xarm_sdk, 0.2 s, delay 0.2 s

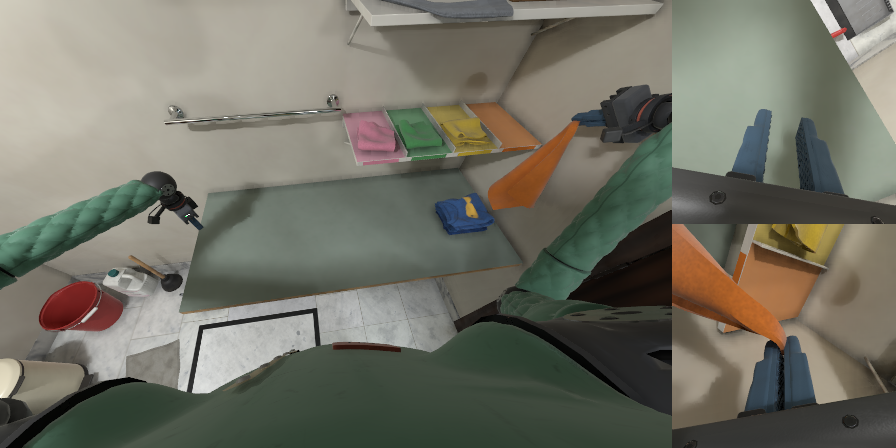R 585 -717 1288, 83 -4 -55, 47 59 66, 3. L 700 439 901, 0 -5 -100, 77 64 -3, 22. Base. Head -9 54. Camera 133 -11 1603, 57 -9 -82, -15 -99 0
right.set_servo_cartesian([584.6, -716.6, 1288.0, 130.2, 31.0, 110.5])
right.set_gripper_position(26)
left.set_servo_cartesian([699.7, 439.4, 901.0, -178.1, 2.3, 129.8])
left.set_gripper_position(173)
base.move(0.0, 0.0, 0.0)
head.move(-8.6, 54.4)

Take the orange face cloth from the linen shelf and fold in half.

right.set_servo_cartesian([584.4, -716.7, 1288.1, 130.1, 30.9, 110.4])
right.set_gripper_position(7)
base.move(-0.1, 0.0, 0.0)
head.move(-8.7, 54.3)
